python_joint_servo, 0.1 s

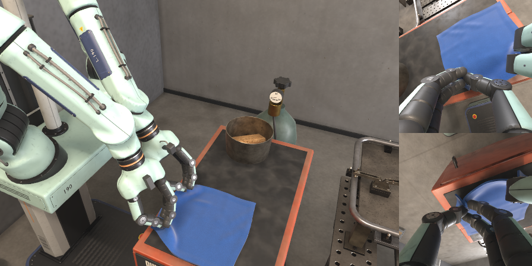R joints -20 19 -12 130 -60 26 -19, 529 -195 57, 34 0 -94, 37 92 13, 0, tips 0 -6 176, 15 12 178, -15 2 177. L joints -76 48 -41 120 -36 19 138, 527 -64 57, 52 5 -85, -27 -94 -21, 0, tips 0 7 173, 15 -5 175, -15 -11 177. Torso joints 530. Camera 827 -612 701, -34 73 -59, 91 42 0
right.servo_j([-0.357, 0.325, -0.213, 2.274, -1.052, 0.460, -0.332])
right.gripper.move(0.000)
right.move_thumb(0.000, -0.006, 0.176)
right.move_index(0.015, 0.012, 0.178)
right.move_middle(-0.015, 0.002, 0.177)
left.servo_j([-1.330, 0.829, -0.717, 2.086, -0.634, 0.329, 2.412])
left.gripper.move(0.000)
left.move_thumb(0.000, 0.007, 0.173)
left.move_index(0.015, -0.005, 0.175)
left.move_middle(-0.015, -0.011, 0.177)
torso.move(0.530)

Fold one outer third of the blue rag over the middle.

right.servo_j([-0.269, 0.357, -0.117, 2.168, -0.890, 0.607, -0.579])
right.move_thumb(0.000, 0.007, 0.170)
right.move_index(0.015, 0.001, 0.174)
right.move_middle(-0.015, -0.007, 0.172)
left.servo_j([-1.185, 0.767, -0.589, 2.014, -0.623, 0.463, 2.259])
left.gripper.move(0.001)
left.move_thumb(0.000, 0.000, 0.170)
left.move_index(0.015, -0.002, 0.174)
left.move_middle(-0.015, -0.001, 0.173)
